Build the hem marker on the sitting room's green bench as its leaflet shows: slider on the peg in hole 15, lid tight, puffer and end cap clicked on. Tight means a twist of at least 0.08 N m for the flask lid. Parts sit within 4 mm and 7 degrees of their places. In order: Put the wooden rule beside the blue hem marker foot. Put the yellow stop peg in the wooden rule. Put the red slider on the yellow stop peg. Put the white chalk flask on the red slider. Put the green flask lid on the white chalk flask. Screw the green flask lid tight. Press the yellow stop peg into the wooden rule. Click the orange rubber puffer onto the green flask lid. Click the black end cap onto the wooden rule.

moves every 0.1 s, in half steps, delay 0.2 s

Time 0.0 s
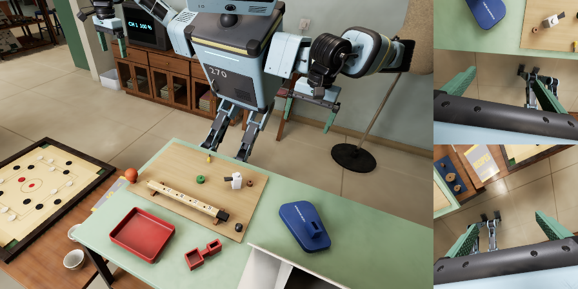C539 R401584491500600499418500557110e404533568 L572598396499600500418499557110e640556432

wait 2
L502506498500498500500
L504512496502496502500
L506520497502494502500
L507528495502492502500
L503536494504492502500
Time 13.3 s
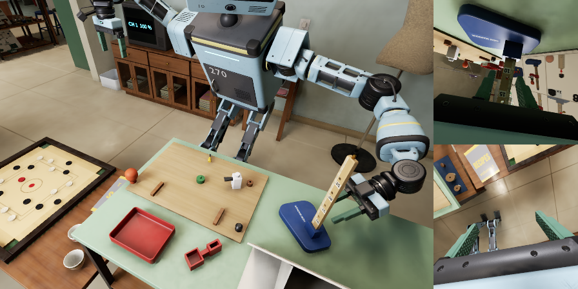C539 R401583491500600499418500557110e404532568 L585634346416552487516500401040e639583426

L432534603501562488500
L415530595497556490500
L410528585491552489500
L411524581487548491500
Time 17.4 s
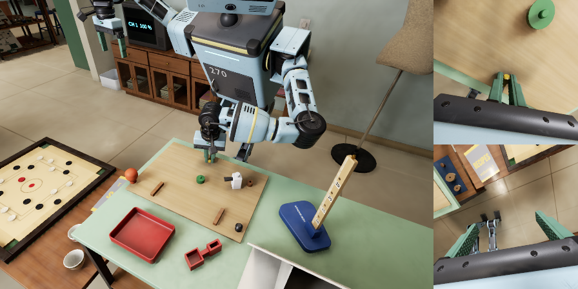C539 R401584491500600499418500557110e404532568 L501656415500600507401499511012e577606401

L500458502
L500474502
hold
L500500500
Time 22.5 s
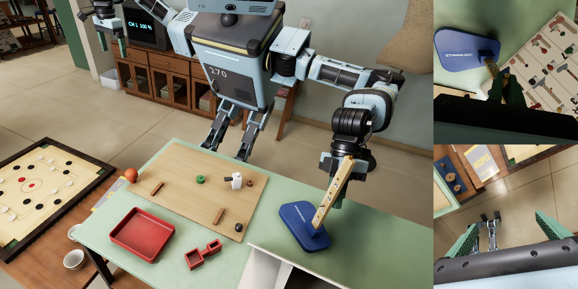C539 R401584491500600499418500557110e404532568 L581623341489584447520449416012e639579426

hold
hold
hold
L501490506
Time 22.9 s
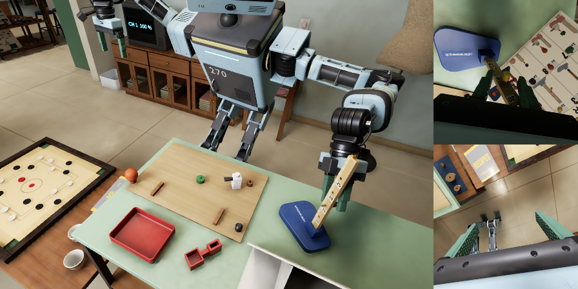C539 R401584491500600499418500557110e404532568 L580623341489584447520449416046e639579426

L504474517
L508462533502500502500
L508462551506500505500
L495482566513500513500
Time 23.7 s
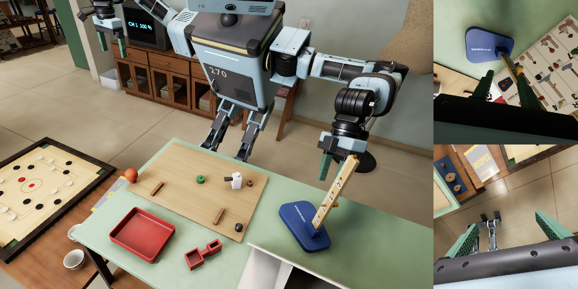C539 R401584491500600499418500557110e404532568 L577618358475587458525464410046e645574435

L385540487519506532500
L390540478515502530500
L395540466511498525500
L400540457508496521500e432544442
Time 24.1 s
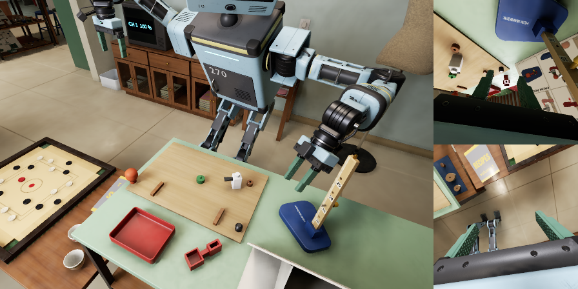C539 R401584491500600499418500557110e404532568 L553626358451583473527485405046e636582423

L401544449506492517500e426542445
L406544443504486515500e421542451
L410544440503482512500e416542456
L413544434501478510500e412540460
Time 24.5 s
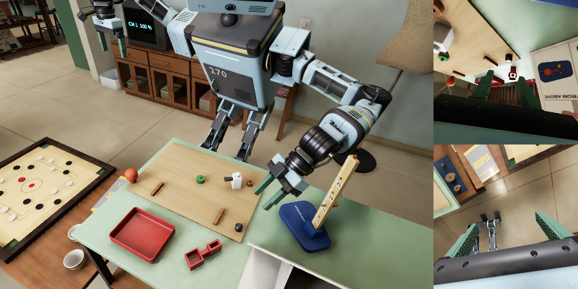C539 R401583491499600499418500557110e404532568 L531635348440576476533496406046e620592411

L414544426499474508500e403536463
L434534440498480504500
L469514470498490502500
hold
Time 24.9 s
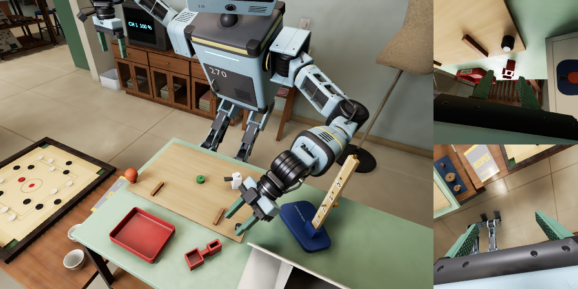C539 R401584491500600499418500557110e404533568 L512645334439572468547500412046e601599403

hold
hold
L500500498
L498502498
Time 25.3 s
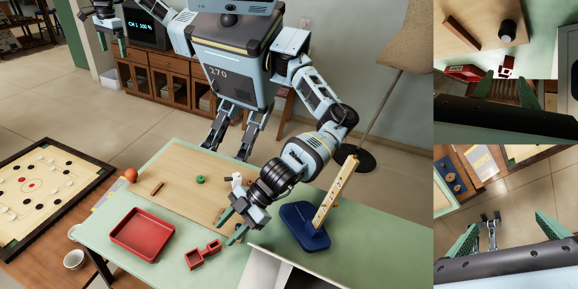C539 R401583491500600499418500557110e404533568 L510646332440572466550500413046e600600403

L491516491
L482532484
L476534483
L477526485
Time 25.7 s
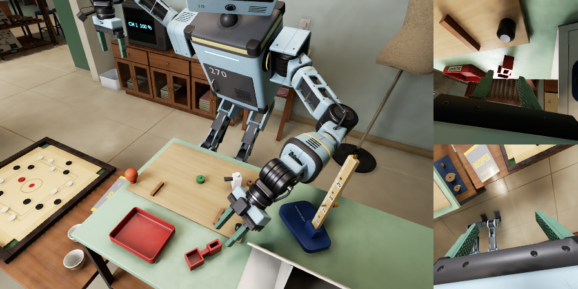C539 R401583491500600499418500557110e404533568 L509648331440572465550500413046e596601403

L481522488
L485520490
L491512495
L498504498500498500500
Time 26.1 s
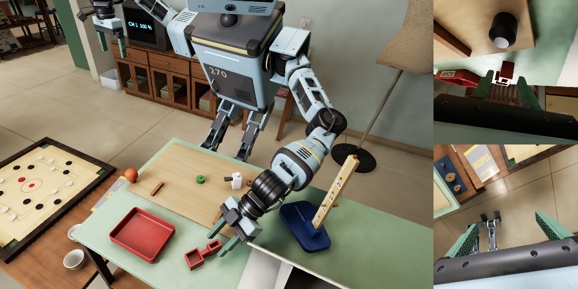C539 R401584491500600499418500557110e404533568 L504654328440572466550500413046e589604402

L500500500
hold
L500500500500500500460
L500500500500500500460
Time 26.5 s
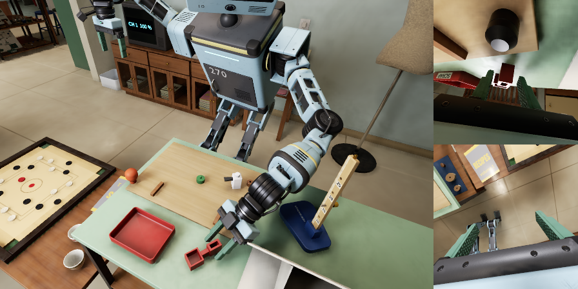C539 R401584491500600499418500557110e404533568 L504655327440572465550500414046e589605402

L500500500500500500462
hold
L500498500
L500482500
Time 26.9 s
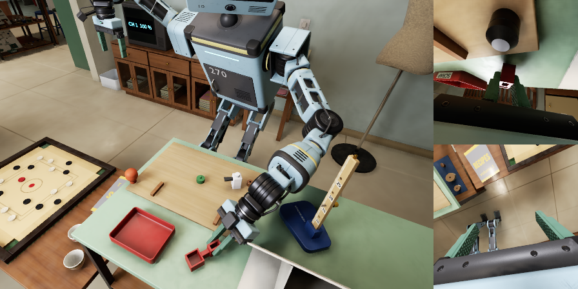C539 R401584491500600499418500557110e404533568 L504655327440572465550500414021e589605402

L500462500
L500454500
L500458500
L500474500
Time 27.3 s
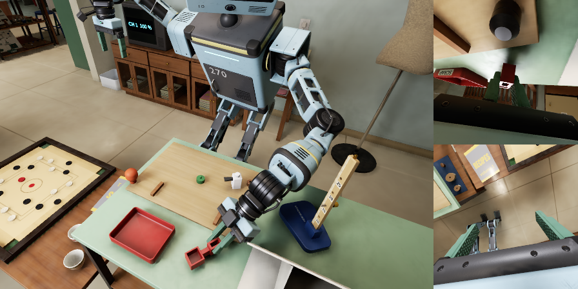C539 R401584491500600499418500557110e404533568 L503650327440572465550500414021e590602401

L500488500
hold
L500500500
L500494504500504498500
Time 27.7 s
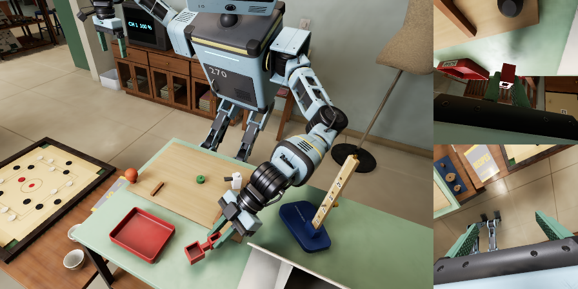C539 R401584491500600499418500557110e404533568 L504645327440572465550500414021e591601401

L495458530500522496500
L492416555501542492500e515460494
L492394570503552492500
L490390573503556494500
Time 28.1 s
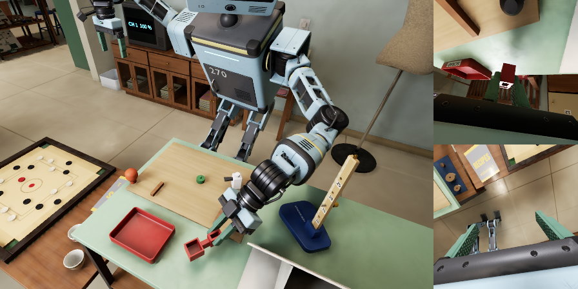C539 R401584491500600499418500557110e404533568 L503639331438573472541499409021e593597400

L488392573502556496500
L488390571502556498500
L492390570504556502500
L494392568504556504500e469456490
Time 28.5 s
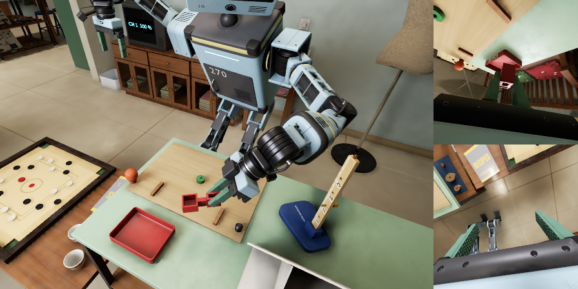C539 R401584491500600499418500557110e404533568 L501616347435576498502499400021e591588399

L492392570503556506500e464454494
L492398568503552508500
L495434544501532506500
L498480516
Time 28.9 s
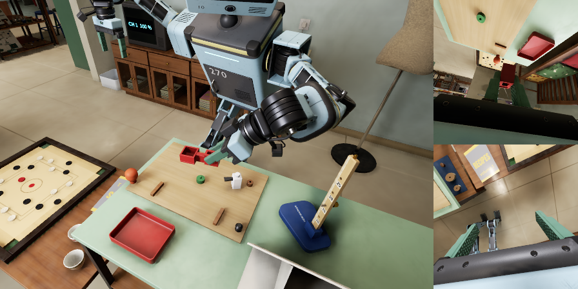C539 R401583491500600499418500557110e405532568 L499593361437573526462500408021e584579397

L500498502
hold
R500498500 L498496500
R500488502e506482501 L496484500500500502500e486502500
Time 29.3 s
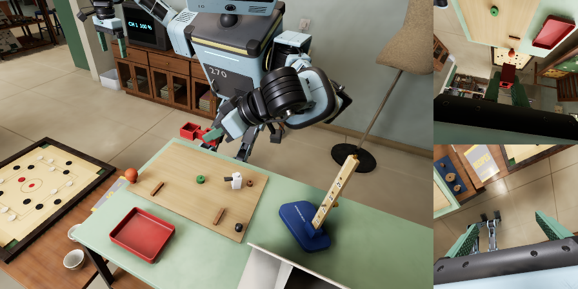C539 R401584491500600499418500557110e404533568 L499588365439572532453500411021e583579397

R500472502e514460504 L496468500e478498502
R502454500498500502500e516446502 L500454500e472488503
R502446500e516442502 L502446500e471478505
R500448500e514442500 L500448500e473470507
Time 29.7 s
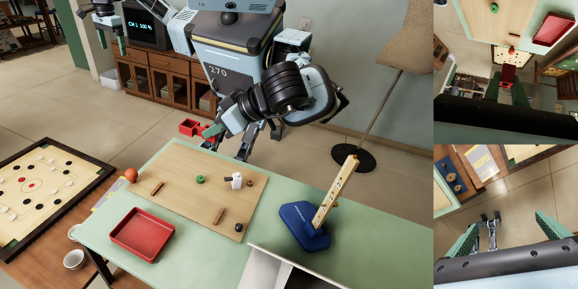C539 R401578492499600499418500557110e407526569 L499581365438572532453499411021e579578397

R500456500e510446499 L498456502e477470508
R500462500e508450497 L498462500e479472510
R498472500e506454497 L500476498e481478510
R498490498502500498500e503468494 L500494498e481492510
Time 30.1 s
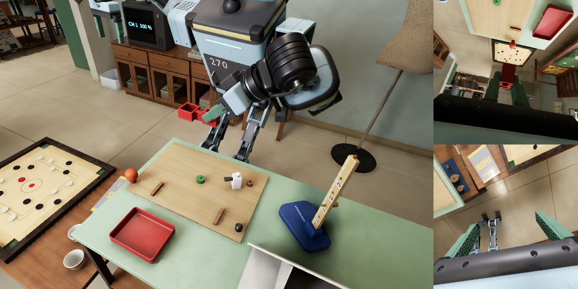C539 R401568492499600498418500557110e409514569 L499571365438572532454499411021e573571399

L498504500500500498500e487504507
L498506500
hold
hold
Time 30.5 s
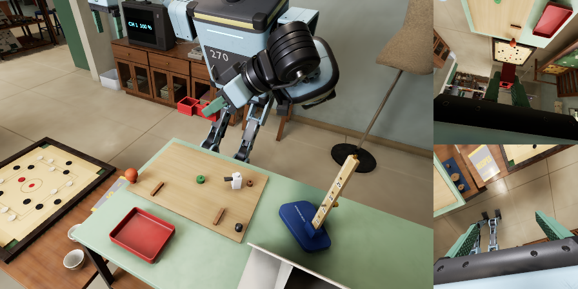C539 R401566491500600500418500557110e410510568 L498570365439572532453500411021e571571400

hold
R500500500 B500502500
B501505501
B502509503
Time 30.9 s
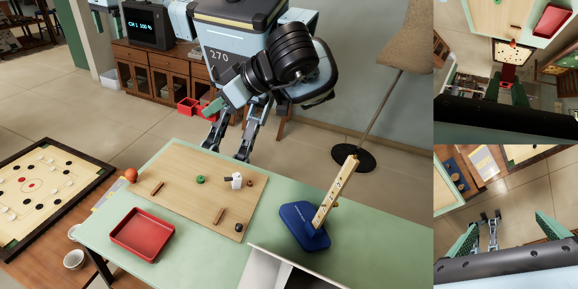C539 R401566491500600499418500557110e410510568 L499570365439572532453500411021e571570400

B503513504
B504517505
B505521506
B505525507
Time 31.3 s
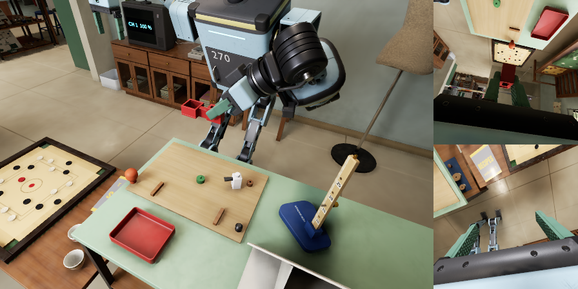C539 R404566487500600499418500557110e413510562 L503570362438572531454500411021e576570397

B505528508
B506530509
B507532509
B507535510
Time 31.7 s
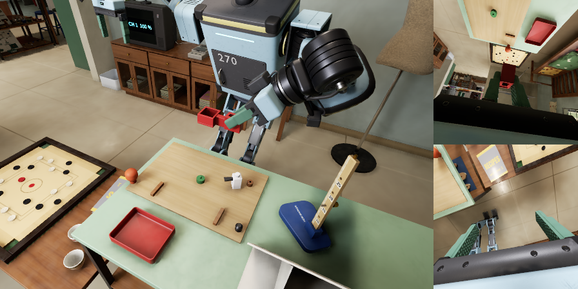C539 R413566476500600499416500555110e421510551 L515570353438572530456500410021e587570389

B508537510
B508538511
B508538511
B508538511
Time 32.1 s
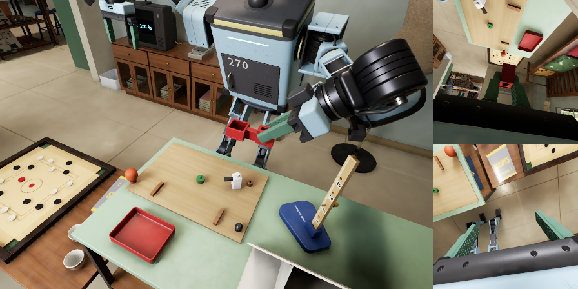C539 R426566461500600499415500552110e431510536 L531570341437572528459500409021e603570379

B508538511
B507537511
B507536510
B507535509
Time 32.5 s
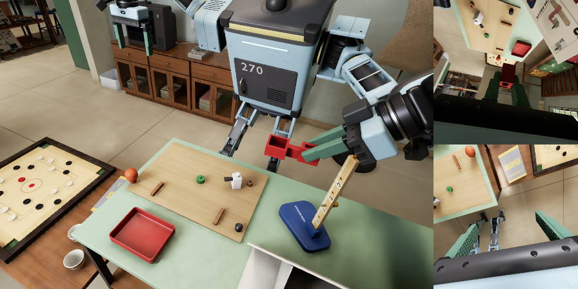C539 R442566443500600499413500549110e443510520 L551570327436572526462500407021e620570369

B507533509
B507530509
B506528508
B505525507
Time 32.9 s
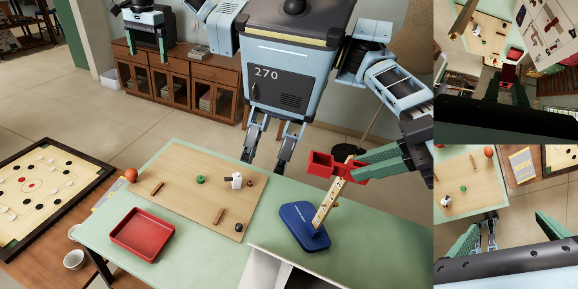C539 R453566431500600499412500547110e453510507 L566570318435572524465500406021e634570361

B504521506
B504517505
B503514504
B502510503
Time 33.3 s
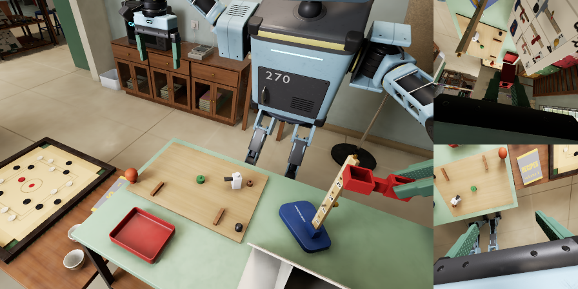C539 R463566421500600499411500545110e461510498 L578570311434572523467500406021e644570356

B501505502
hold
hold
hold
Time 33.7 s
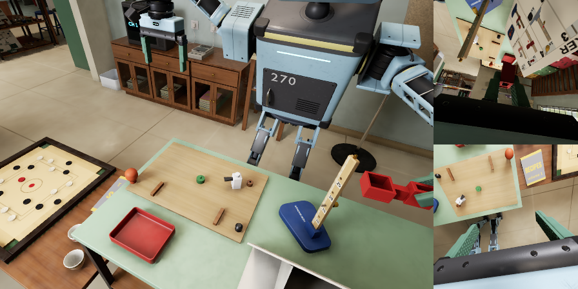C539 R466566419500600499410500544110e463510496 L582570309434572522467500405021e647570355

hold
hold
R526506481491474495500 L502490516488524503500e508484499
R553514462481448492500 L502480534475548505500e514466498
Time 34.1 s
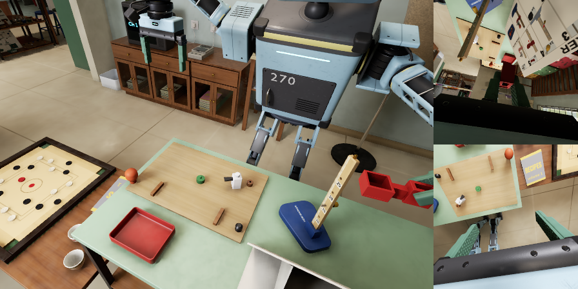C539 R465566419500600499410500544110e463510496 L581570309434572522467500405021e647570355

R565516455477440491500 L501478548475560507500e514460500
R565516455475440493500 L500482558481562506500e508460499
R563516455472440495500 L494490570492564501500e496464500
R561516457472440497500 L489494581500564496500e482466498
